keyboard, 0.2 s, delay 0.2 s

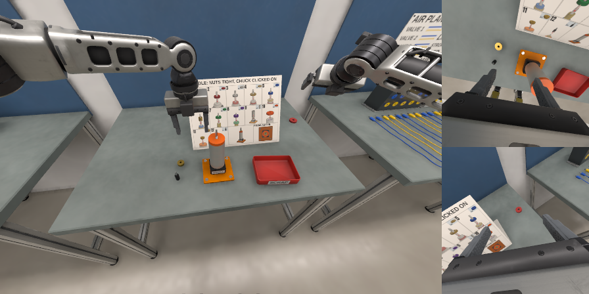R 349 222 495, 22 64 73, 96 0 -30, 110. L -92 301 372, 0 100 0, 99 0 14, 78. Base. Head 0 46. Camera 509, 0 72 70, 100 0 0

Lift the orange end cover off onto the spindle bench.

L> d29 r8 s4 e7
